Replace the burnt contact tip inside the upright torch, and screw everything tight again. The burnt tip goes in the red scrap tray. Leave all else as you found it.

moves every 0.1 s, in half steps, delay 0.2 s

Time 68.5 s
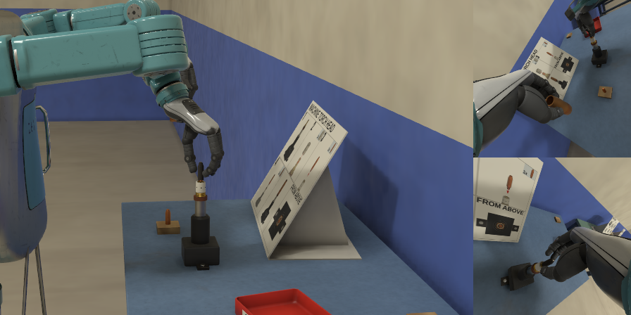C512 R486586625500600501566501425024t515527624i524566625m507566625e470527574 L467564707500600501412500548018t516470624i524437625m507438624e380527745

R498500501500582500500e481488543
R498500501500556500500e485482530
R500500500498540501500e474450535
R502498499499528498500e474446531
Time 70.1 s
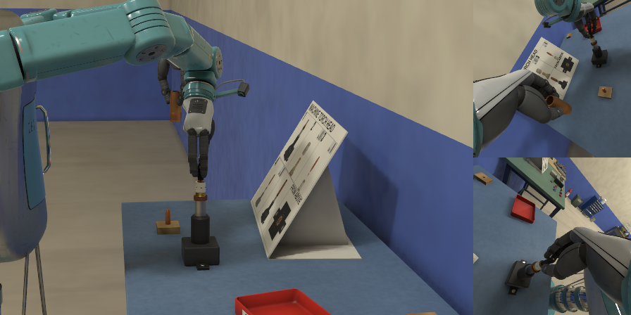C512 R486586625500600500488500401010t515533624i524557626m507558626e463518588 L467564707500600501412500548018t516470624i524437625m507437624e380527745

Rt500502500i499498500
Rt500504498i499496499m500497499
R500500500500486500500t500508496i498494497m499495497
R502500499500462500500t500506497i499495498m499496498e510500483
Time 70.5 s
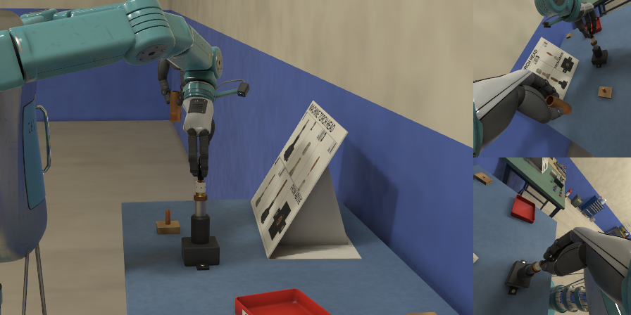C512 R486586625500600500488500401006t516535625i524556626m507556626e463518588 L467564707500600501412500548018t516470624i524437625m507437624e380527745

R501500497500434500500e522510465
R499500498500410500500t501509497i499494498m500496498e531524445
R499500498500398500500t501512496m500495498e534536431
R500500500500396500500e530536428
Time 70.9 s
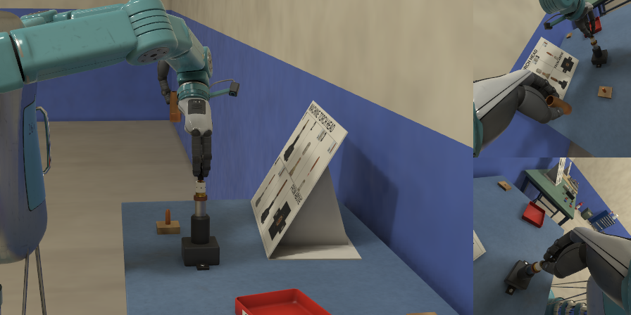C512 R486586624499600500523500403004t516536624i524554625m506554625e467520581 L467564707501600500412500548018t516470624i524437625m507437624e380527745

R500500500500394500500t500512496i498494498
R500500500502394499500
R500498500500394500500t500512496
R500498500501394502500
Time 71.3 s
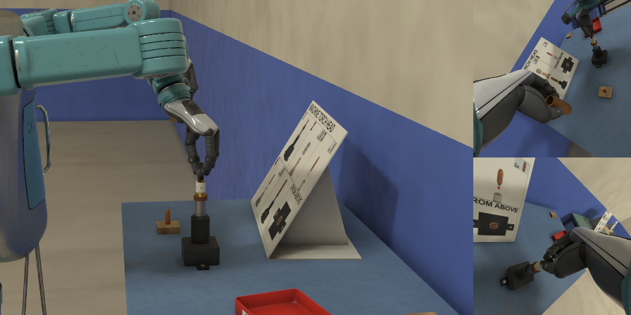C512 R486586624500600500585500447002t516536623i524554625m506554624e472522565 L467564707500600500412500548018t516470624i524437625m507437624e380527745

R500498500501394502500e503486405
R500498500500394500500
R500498500500394500500
R500498500501394502500e489500418
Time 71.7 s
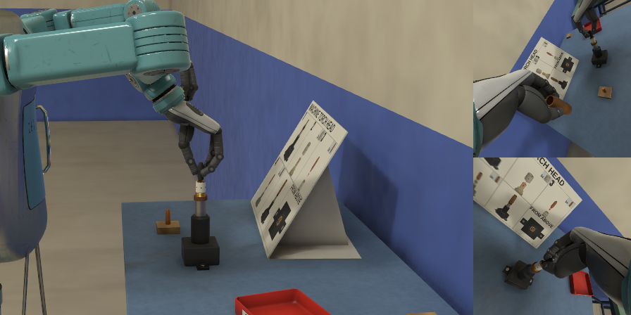C512 R486586624500600500595500532002t516536624i523554625m506554625e473520546 L467564706500600500412500548018t516470624i524437625m507437624e380527745

R500498500501402502500
R500498500500416500500
R500498500500424500500
R500498500501426502500
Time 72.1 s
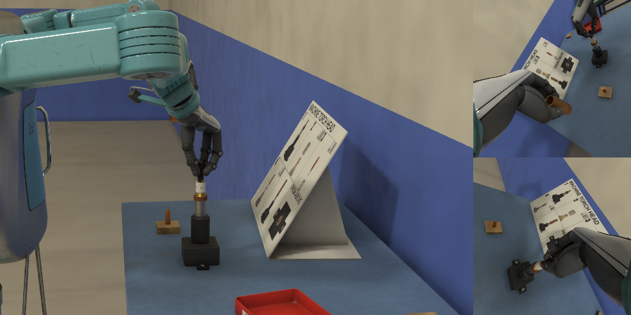C512 R486586624500600499556501583002t516537623i524554625m506554625e471520532 L467564706500600500412500548018t516470624i524437625m507437624e380527745

R501500502501426502500
R501500502500426500500e507534510
R500500500501420497500
R500500500500410500500t499511496 Lt501474490
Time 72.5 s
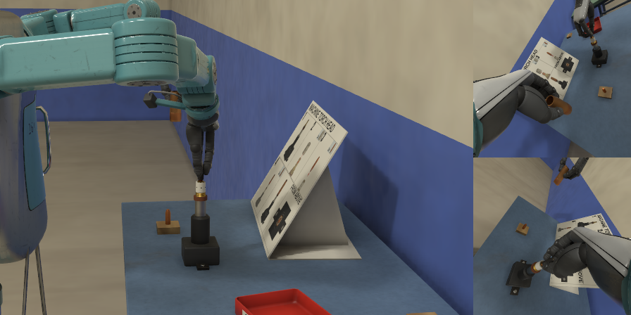C512 R486586624499600500506500600002t516537624i523554625m506554625e472525532 L467564706500600501412500548018t516470624i524437625m507437624e380527745

R500500500500402500500e514540568
R501500502500396500500
R500500500499392498500
R498500501499392498500e500504617
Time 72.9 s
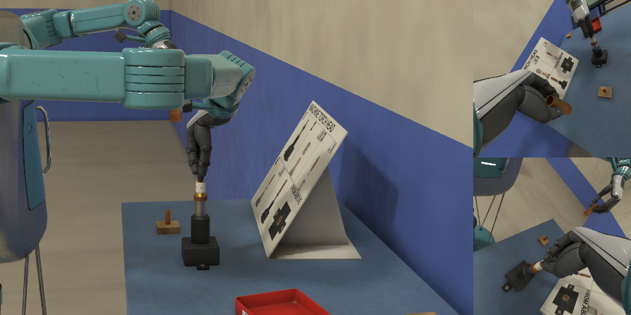C512 R486586624500600500443499582002t516537623i524554625m506554625e474534545 L467564706500600501412500548018t515470624i524437625m507437624e380527745

R498500501497392499500
R500498500497392499500
R500498500497400499500
R498498501497418499500
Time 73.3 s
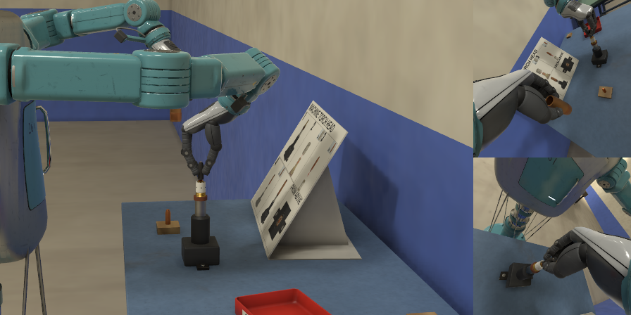C512 R486586624500600501402499518002t515537623i524554625m506554625e472535569 L467564706500600501412500548018t515470624i524437625m507437624e380527745

R498498501497444497500e481488552
R498498501497474497500
hold
R499500498497498499500
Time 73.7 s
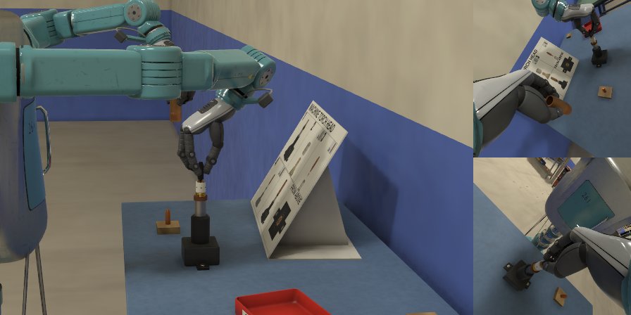C512 R486586624499600501406500467002t515537623i524554625m506554625e468533580 L467564707500600501412500548018t515470624i524437625m507437624e380527745

hold
hold
Rt499505499i499497499m500498499
R500500500499504498500t500501500i500501500m500500501
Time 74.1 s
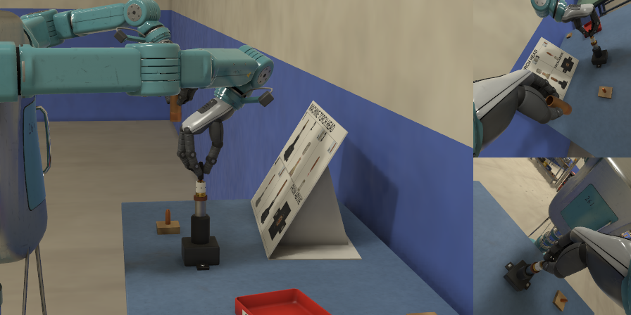C512 R486586624499600500406500466002t515537623i523554625m506554625e468533581 L467564707500600501412500548018t515470624i524437625m507437624e380527745

R500500500500510500500t500499500m500501500
R500500500500516500500t500499500i500502500m500502500
R500502500500534500500t500498500i500502500m500503500 Lt504474490
R500502500500556500500t500497500i500503500m500503500
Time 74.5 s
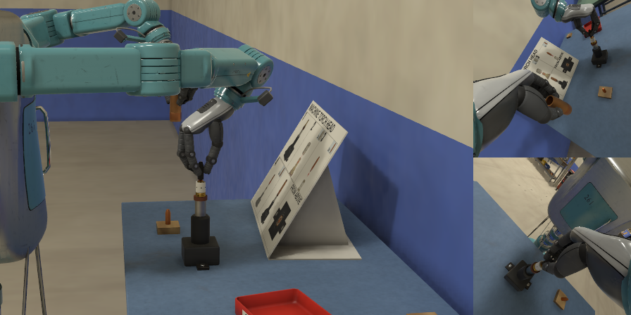C512 R486586624500600500404500470005t515535624i524556626m506555625e469533579 L467564707500600501412500548018t515470624i524437625m507437624e380527745

R500502500500578500500t500491500i500511500m500510500e523502421
R500500500500596500500t500492500
R499498498500604500500t500495500i500508500m500508500
R499498498501606502500i500502500e508498381
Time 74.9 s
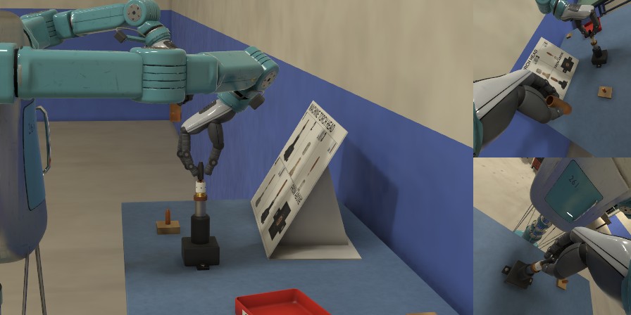C512 R486586625500600500401501516017t515530624i524562626m506561625e473534564 L467564707500600500412500548018t516470624i524437625m507437624e380527745

R499498498503606501500
R500500500502604499500
R500500500502602499500e488464416
R500500500502600499500e486434441
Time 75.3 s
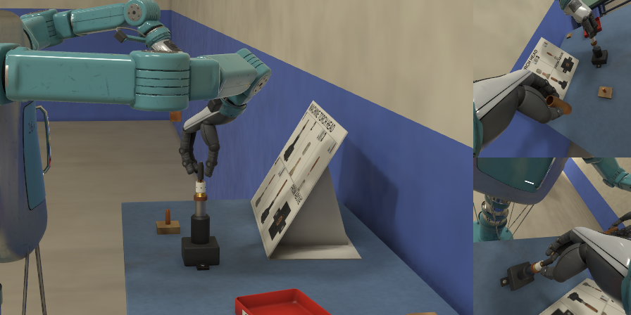C512 R486586624500600499441501581025t515526624i524567626m506567625e474533541 L467564707500600500412500548018t516470624i524437625m507437624e380527745

R500498500502588499500
R500498500503574501500e487424490
R500500500501566502500e489442500
R499500498500566500500e496486500
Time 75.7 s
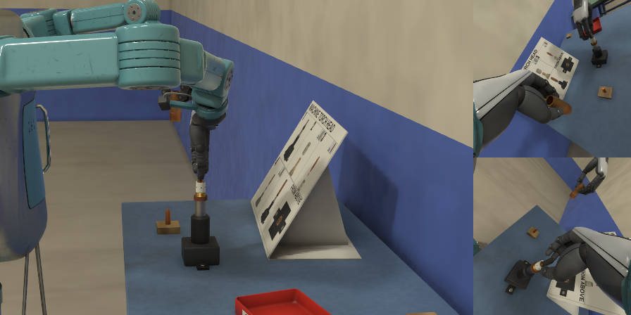C512 R486586624500600499505501600025t515526624i524567626m506567625e471518533 L467564706500600500412500548018t516470624i524437625m507437624e380527745

R498500501500570500500e504522500
R500500500502574499500e509546507
R503498501502586499500
R503500501500598500500
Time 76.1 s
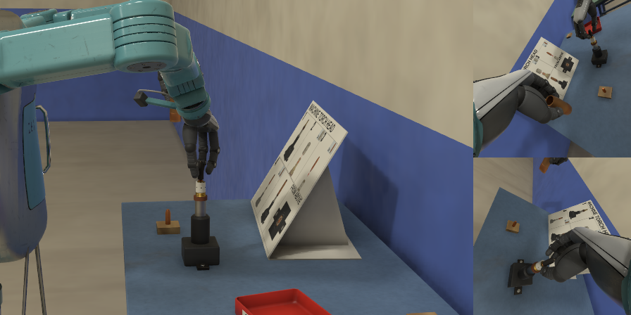C512 R486586624499600499552501585025t515526624i524567626m506567625e471520533 L467564706500600501412500548018t516470624i524437625m507437624e380527745

R502500504500604500500
R502500504499606498500
R502500499497606499500e503504599
R502500499498606501500e496496597
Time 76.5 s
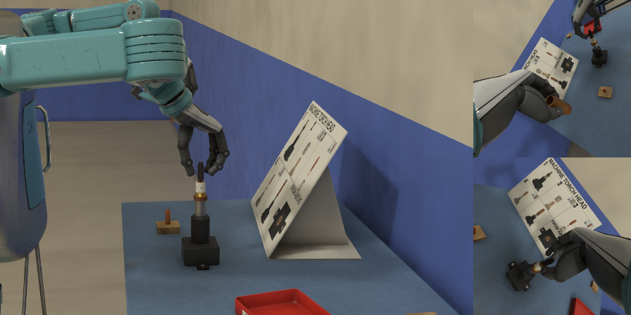C512 R486586625499600501595501531025t515526624i524567626m506567625e474523548 L467564707500600501412500548018t516470624i524437625m507437624e380527745

R500500500498606501500
R498500501497606499500e486504589
R498502501497606499500
R500500500498606501500e481518569
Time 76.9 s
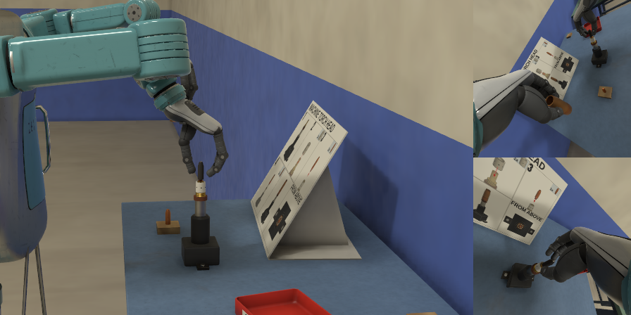C512 R486586625499600501589501455025t515526624i524567626m506567625e472524567 L467564707500600501412500548018t516470624i524437625m507437624e380527745

R497502499499604503500e480512565
R497500499498602501500e477492558
R498500501499586498500e479488544
R498498501499564498500e478466540
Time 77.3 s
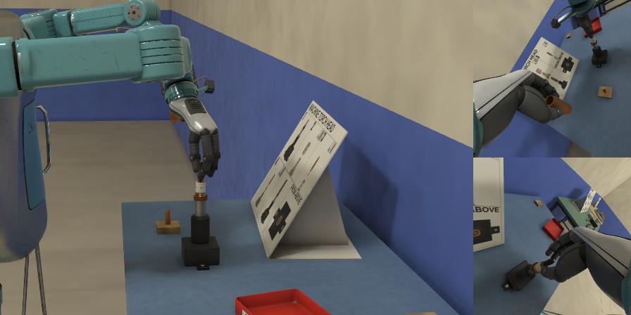C512 R486586625499600500532501405025t515526624i524567626m506567625e468526581 L467564706500600501412500548018t516470624i524437625m507437624e380527745

R500498500500544500500e472444536
R503496501500524500500
Re491486508
hold
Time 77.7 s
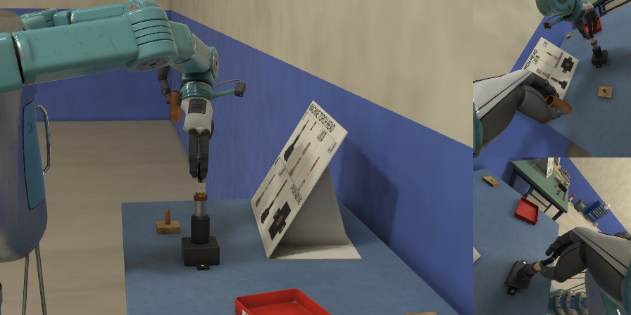C512 R486586625500600500489500401025t515526624i524567626m506567625e463519588 L467564707500600501412500548018t516470624i524437625m507437624e380527745

hold
hold
hold
Rt500501500i500498500m500499500
